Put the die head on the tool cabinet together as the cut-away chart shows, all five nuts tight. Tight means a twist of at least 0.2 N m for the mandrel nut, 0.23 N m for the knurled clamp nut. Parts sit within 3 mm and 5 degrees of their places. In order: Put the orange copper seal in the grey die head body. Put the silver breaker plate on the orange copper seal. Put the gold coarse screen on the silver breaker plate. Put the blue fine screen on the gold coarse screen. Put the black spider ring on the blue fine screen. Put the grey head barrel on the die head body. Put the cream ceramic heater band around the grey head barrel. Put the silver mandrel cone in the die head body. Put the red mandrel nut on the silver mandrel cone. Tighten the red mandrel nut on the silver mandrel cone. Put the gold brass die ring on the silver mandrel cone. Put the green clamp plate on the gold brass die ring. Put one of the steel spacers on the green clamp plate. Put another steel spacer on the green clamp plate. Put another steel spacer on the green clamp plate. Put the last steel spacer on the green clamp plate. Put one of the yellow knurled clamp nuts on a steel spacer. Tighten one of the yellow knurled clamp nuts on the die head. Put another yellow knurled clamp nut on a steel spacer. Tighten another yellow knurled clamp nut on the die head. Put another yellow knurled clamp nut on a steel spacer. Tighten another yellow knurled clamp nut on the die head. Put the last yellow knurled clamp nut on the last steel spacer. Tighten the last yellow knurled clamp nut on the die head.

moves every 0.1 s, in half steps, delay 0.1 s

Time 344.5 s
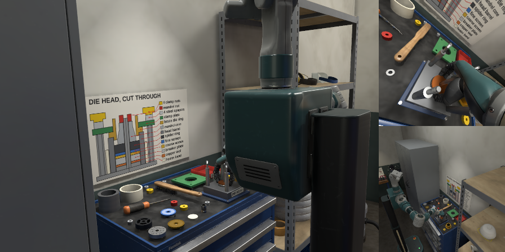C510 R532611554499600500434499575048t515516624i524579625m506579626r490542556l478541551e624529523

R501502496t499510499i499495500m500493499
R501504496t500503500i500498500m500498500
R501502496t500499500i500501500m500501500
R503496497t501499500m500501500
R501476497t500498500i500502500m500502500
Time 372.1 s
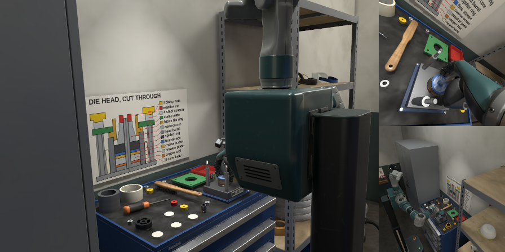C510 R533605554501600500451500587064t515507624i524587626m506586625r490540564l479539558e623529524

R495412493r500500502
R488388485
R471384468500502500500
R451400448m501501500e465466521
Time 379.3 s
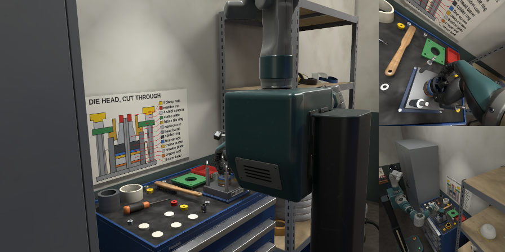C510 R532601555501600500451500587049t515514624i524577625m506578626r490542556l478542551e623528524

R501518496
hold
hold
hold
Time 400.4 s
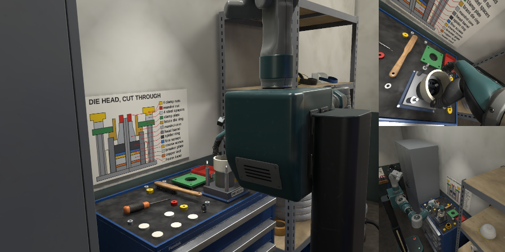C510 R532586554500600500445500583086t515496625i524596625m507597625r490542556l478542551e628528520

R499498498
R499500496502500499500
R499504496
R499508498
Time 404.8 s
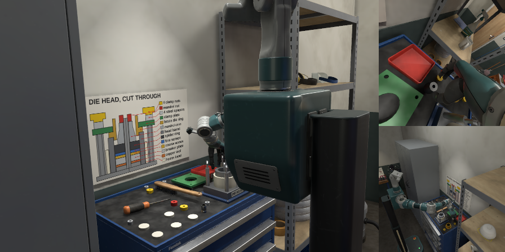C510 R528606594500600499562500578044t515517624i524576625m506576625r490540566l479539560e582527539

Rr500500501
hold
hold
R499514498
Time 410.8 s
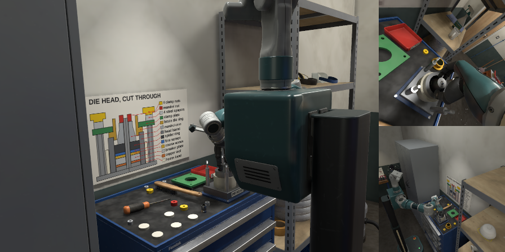C510 R532594554503600499562498578037t515521624i524573625m506573625r490541561l478539555e593522537

R501492497t500499500
R501480496r500500502l500500502
R501466496r500500502
R501452496l501500502
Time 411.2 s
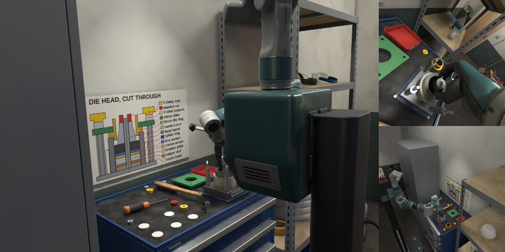C510 R532591554503600499562498578038t515520624i523573626m506573625r490540565l478539557e594521537

R501444497
R502448499
R501462497l500500501
R501480497
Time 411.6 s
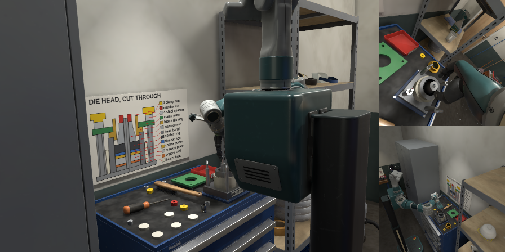C510 R532582554503600499562499578038t515520624i523573626m506573625r490540566l479539559e596518536

hold
hold
hold
Rt500499500i500502500
Rt500493501i499510501m499492496
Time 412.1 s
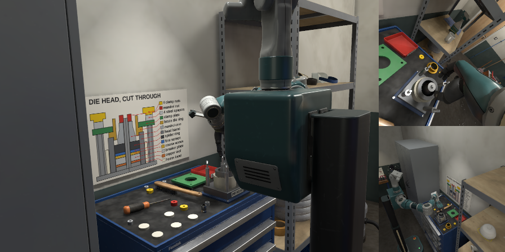C510 R533580554503600499562498578038t515520624i523573626m506573625r490540566l479539560e596518536

Rt500481501i496521501m499478480
Rt500473499i493525499m500472461
Rt500476498i494521497m501481457
Ri496511497m501494473
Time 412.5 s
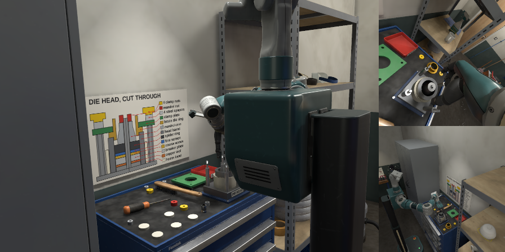C510 R533580554503600499562498578064t515494624i517601625m506544586r490540566l479539560e596518536

Rm501498491
Rm500500497
hold
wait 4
R499474496e503486497
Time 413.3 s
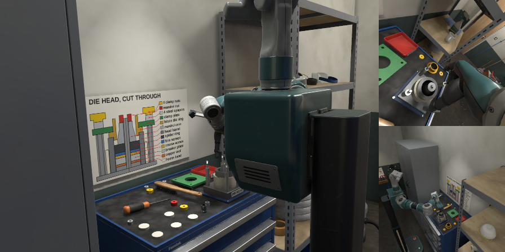C510 R533580554503600499562498578071t515488623i515605624m506543575r490540566l479539560e596518536

R494450496500496500500t500502501i499497501
R476442487500476500500
R458456477500452500500t500507501i500493501
R440500469501428502500t500506502i500493502m500500499
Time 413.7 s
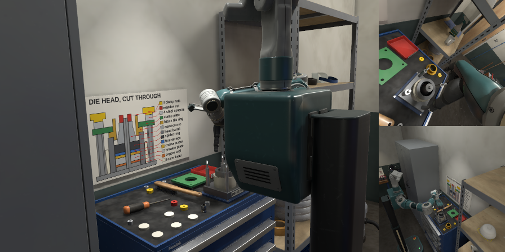C510 R531572553503600499557499582069t515489624i515603624m506543575r490540566l479539560e596514535

R429542464501416502500t500511503i500489503m500500497r500500497l500500498e501510502
R426564461501410502500t500503500i500496500m500501500r500500499l501500500e499518503
R424566462499410503500t500503499i500496499m500500501r500500501e501524504
R425568464499410503500t500504498i500496498l500500501e501526504
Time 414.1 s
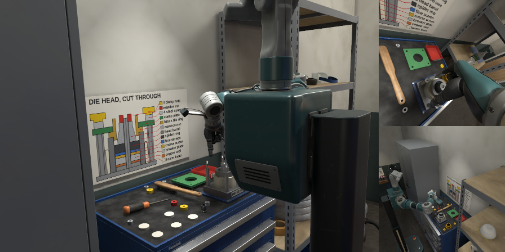C510 R515579546503600501495499600054t515499626i515592627m506544573r490540565l479539559e595517536

R425570464499408503500t500508499i500493499r500500501e497522503
R426570461499408503500t500510500i500496500
R425568459499408503500t500505500i500495500
R428570460497410503500t500504500i500495500
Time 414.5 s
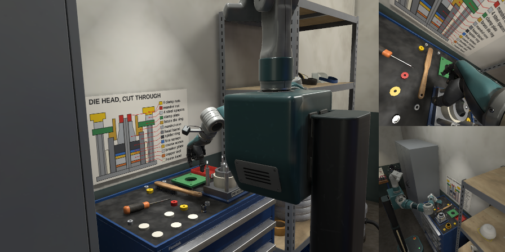C510 R501592540502600501442500581043t515507624i515586625m506544574r490540566l478539560e593520537

R429570462497410503500t500505500i500493500e454512508
R434564466499418503500t500510500e443506508
R441554473499428503500t500509500i500495500e441510507
R461548480499452503500t500502500i500495500e459522504
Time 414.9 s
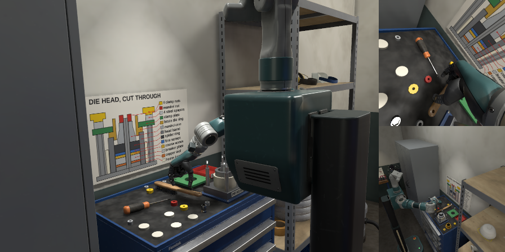C510 R486606533501600501405501531033t515514625i515580625m506544574r490540566l478539560e583522539

R481542488499476503500t500502500i500495500e471520502
R497528492t500503499i500495499m500500499r500500499e487518500
R501512496t501511498i501489498m500500497r500500497l501500498e494506500
Rt500501500i500499500m500500501r499500500l501500500e500504500
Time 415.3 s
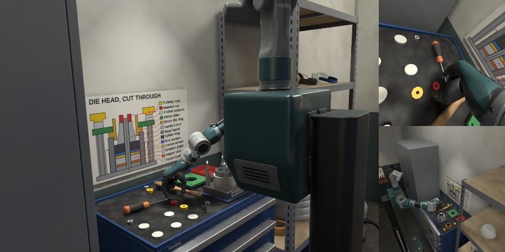C510 R480614530500600500400500508023t515520624i515573625m506543574r490540566l478539559e576526539

Ri500503501m500500501r500500501
Rl500500501
R499498498
hold
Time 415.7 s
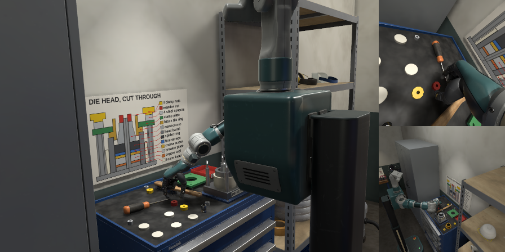C510 R480615530500600500400500508023t515520624i515573625m506543574r490540566l479539559e576526539

R499502498
R499512498
R497524499e485508501
R497530499
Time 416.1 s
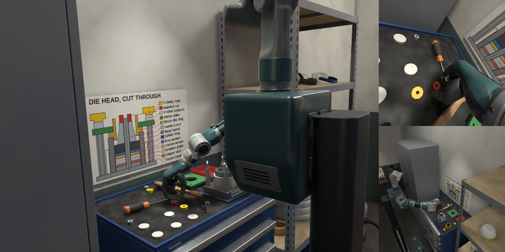C510 R480616531500600500400500508024t515520624i515574626m506543574r490540566l479539560e575527539

R497526497t500503500i499497500
R501518496t500509500i500491500
R501506497t500512500i500488500
Rt500503500i500495500
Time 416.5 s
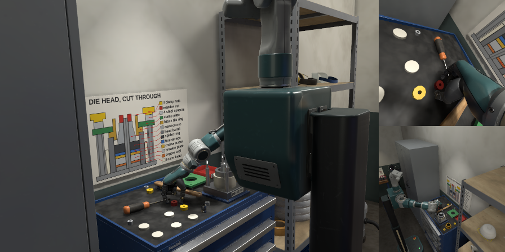C510 R480621531500600500400500508015t515525624i515568626m506543574r490540566l479539560e574529539

Rt501506498i501493498m500500499r500500499l500500499
R499500496t501514496i502485495m500500497r500500497l500500497
Rt502522493i503480492
R501494496i503481493m500500497r500500497l501501497
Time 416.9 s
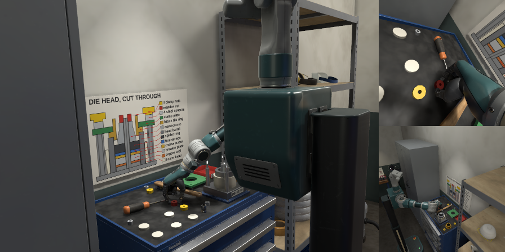C510 R480621531500600500400500508011t515528624i515564625m506544572r490540564l479539558e573530539

R502476495i503481493m500500497r500500497l501501498
R506452498500496500500t501521493m500500497r500500497l501501498
R517424505500488500500m500500497r500500497l500500498e533458498
R531408510500478500500e554458495
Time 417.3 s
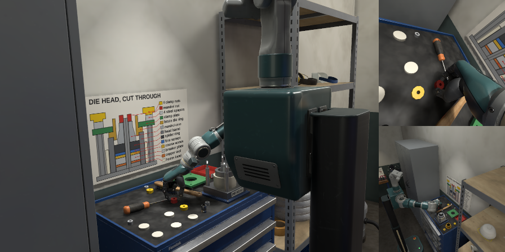C510 R481615531500600500400500506010t515529624i515564625m506544568r490540561l479540555e577524539

R547420517500468500500m500500497r500501497l500500498e572482493
R555442522500460500500e571514491
R561454527499458498500m500500497l500501498e569532490
R572450529499450498500m500501498r499501498e570532487
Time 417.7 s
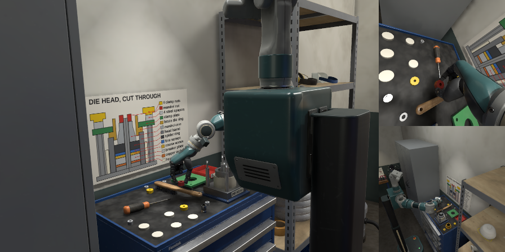C510 R489601535500600500401500487010t515529624i515564625m507544566r490541558l479540553e589522538

R587440534500438500500e562518484
R597432537500432500500e550504486
R598430536497430499500m500501499r500502499l500501499e532496488
R598430541497430499500e517490494
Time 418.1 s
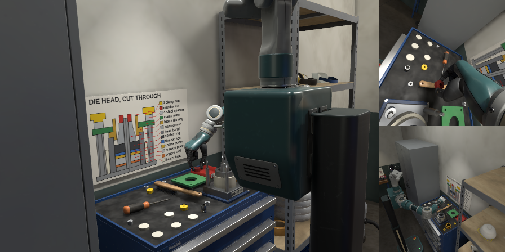C510 R506589542500600501415500448010t515529624i515564625m507545564r490542556l478541551e602526535

R597436543499430498500
R589466540499438498500
R576504532499448498500
R549532518499468498500
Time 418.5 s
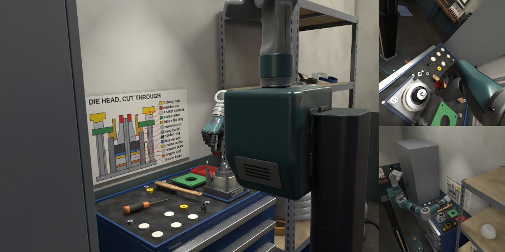C510 R528578552499600500452499412011t515529624i515564625m507545563r490543555l478542550e605525533

R522544507501486497500
R506534500
R501518497
R501504496499500498500
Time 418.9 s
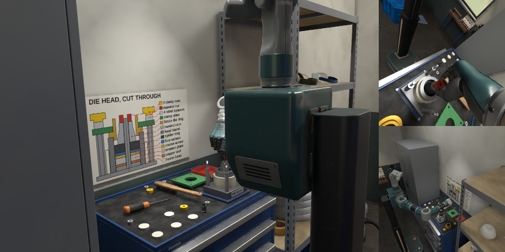C510 R532585554499600500461500408011t515529624i515564625m507545563r490543555l478542550e605527534

hold
hold
R501502497
R501504497502500499500
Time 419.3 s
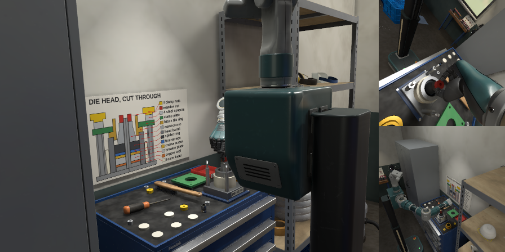C510 R532585554500600500461500408011t515529624i515564625m507545563r490543555l478542550e604527534

R501506497
R499508496
R499508496
R499506496
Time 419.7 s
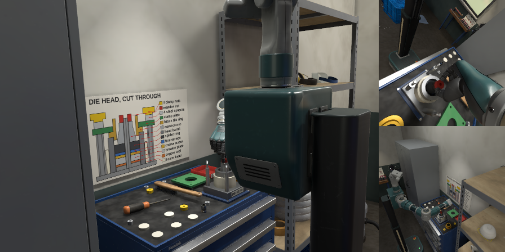C510 R532587554500600500461500408011t515529624i515564625m507545563r490543555l478542550e604527534

hold
R501502497
hold
hold
R499502498500546500500t501521493i504479493
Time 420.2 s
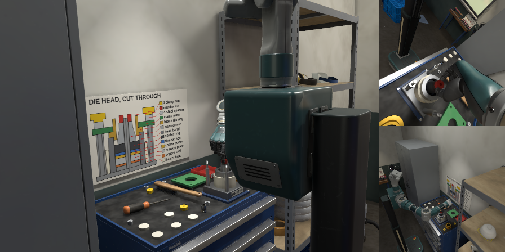C510 R532588554500600500462500408010t515529624i515564625m507545563r490543555l478542550e604528534

R499502498500594500500
R501502497500616500500
R501502497500616500500
R501502497500606500500
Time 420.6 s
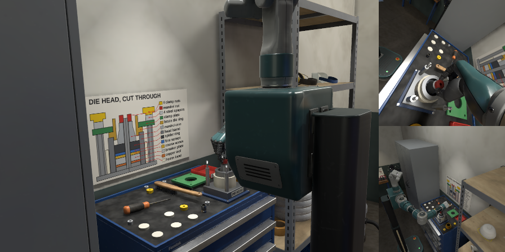C510 R532588554501600500415501448010t513530624i517564625m507545563r490543555l478542550e616528528

R501502497501596502500
R501504497502590499500
R501504497502586499500t504521493
R501502497500582500500
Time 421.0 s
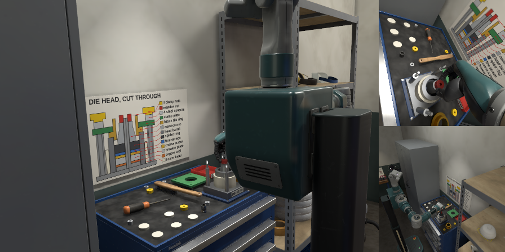C510 R532588554501600500402501521010t513529624i517564625m507545563r490543555l478542550e630528519

R501502497500582500500
R501504496500582500500
R501502496502582499500
R501502496502586499500t505522493
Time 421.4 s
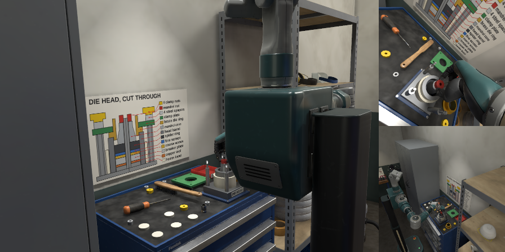C510 R532588554500600499429501571010t514530624i517564625m507545563r490543555l478542550e630528519

R501502497500594500500
R501502497500602500500
R499504496499610498500
R499504496501616497500
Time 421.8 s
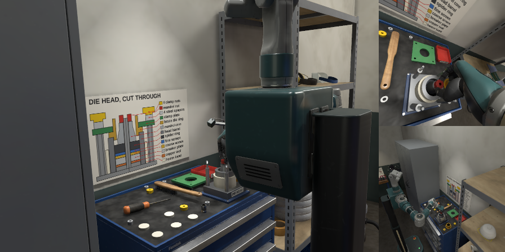C510 R532588555499600499493501600010t516529624i517564625m507545563r490543555l478542550e618530528

R499504496501618497500
R499504496499618498500
R499502498499618498500e400468535
R499504498499618498500
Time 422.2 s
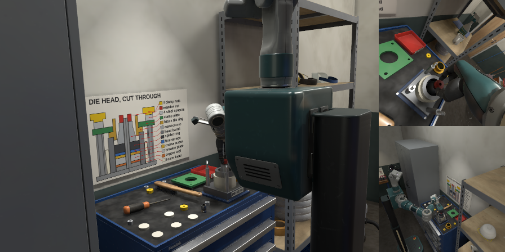C510 R532588554498600499569502572010t515530624i517564625m507545563r490543555l478542550e597530536

R499502498501618497500
R501502496499600498500t504513496i501487496
R499502498499560498500t501502500i500498500e463442503
R499502498499510498500t500499500i500501500e480440499
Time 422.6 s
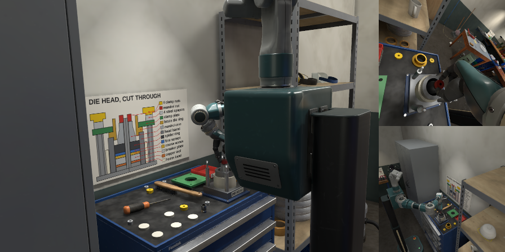C510 R532588555500600500599500514011t514529624i517565626m507545563r490543555l478542550e585523538

R501502497500452500500t500498500
R502502495500410500500t501498500i501501500e540482492
R502498495500394500500t501497500i501502500
R501496496500392500500t501495500i500506500m500499503r500498502l500498502
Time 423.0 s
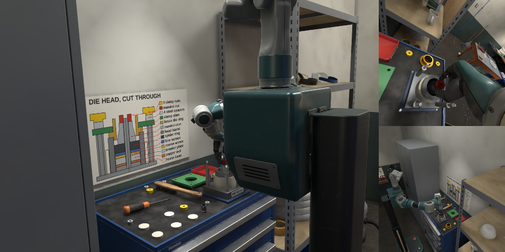C510 R532589555500600500585500553014t515527624i517567626m507545563r490543555l478542550e588518538

R501498496500394500500t500495500i498505499m500498507r500499504l500499503
R501498496502394499500t500497500m500498507r500498507l501498506
R501498496502392499500m500499507l501500504
R499498496501392502500i499500500m500500505r500499503l500500502
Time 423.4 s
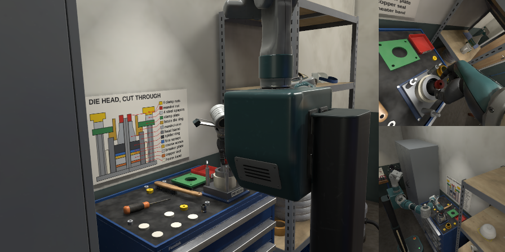C510 R532588554501600500513500599021t515522624i516572625m507543571r490541562l478540556e610521531

R501498497501392502500r500500502l500500502
R501498497501396502500r500500502
R500498500501404502500r500500502
R500498500499410503500r500500502l500500501
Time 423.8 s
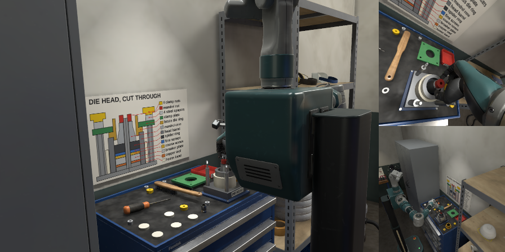C510 R533588554501600500449501586021t515522624i515572625m507543574r490541564l478540558e625526523

R500500500499416503500
R499498498499422503500
R499498498499424503500l501499501
R499498498501422502500
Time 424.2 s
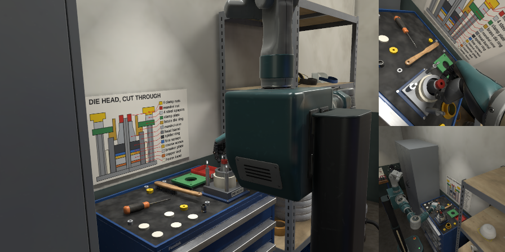C510 R532588554501600500410501543021t515522624i515572625m507543574r490541566l478540558e631529518

R499498498501420502500
R499498498500416500500
R499498498500410500500e453480534
R499498496500404500500
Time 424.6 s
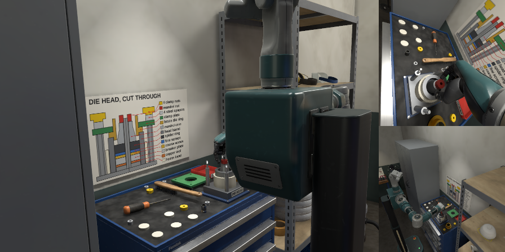C510 R532588554501600500401501485021t515522624i515572625m507543574r490541566l479539559e627527521

R501498496500398500500e425474545
R500500494500392500500
R499496496500392500500
R499498496500392500500e405486537
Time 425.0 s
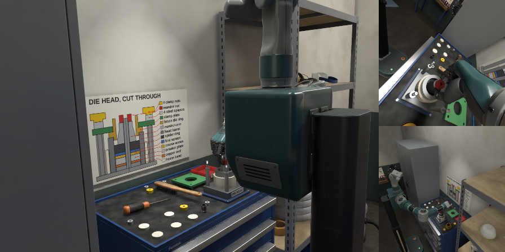C510 R532588554500600501437500422021t515522624i515572625m507543574r490541566l479539559e613523530

R501498496500392500500
R501498496499390498500
R501500496501390497500e415490518
R501500497501392497500
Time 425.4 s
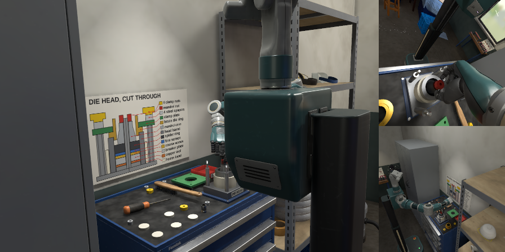C510 R532588554499600499510500401021t515522624i515572625m507543574r490541566l479539559e594521537

R501498497501392497500
R502500495501400497500t500503500i500498500e455488504
R501500497502434499500t500508500i500492500
R501498497504470499500t500501500i500499500
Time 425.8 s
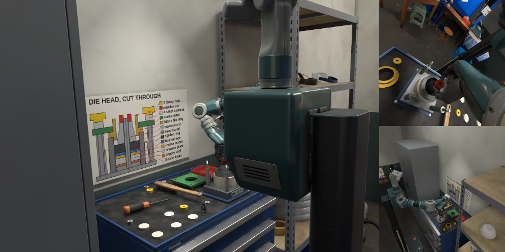C510 R532588554499600499576500435016t515525624i515569625m507543574r490541566l479539559e582517538

Rt501507499i501494499m500500499r500500499l500500499
R501500497502498499500t501515496i502486496m500500497r500500497l500500497
Rt502523493i503479493l501500497
Rm500500497r500500497
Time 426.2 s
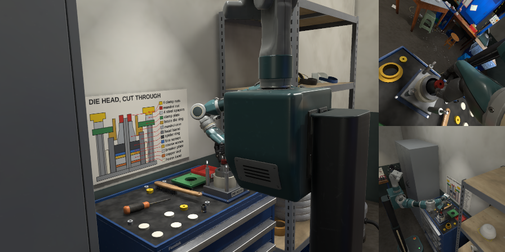C510 R532588554500600500578500438010t515529624i516565624m507543572r490541564l479539557e581517538

R501498496500510500500i503481494m500500497r500500497l501501498
R501498496500548500500m500500497l500500498
R501500497500586500500m500500497r500500497l500500498
R501500497500604500500m500500497l500500498e543510495
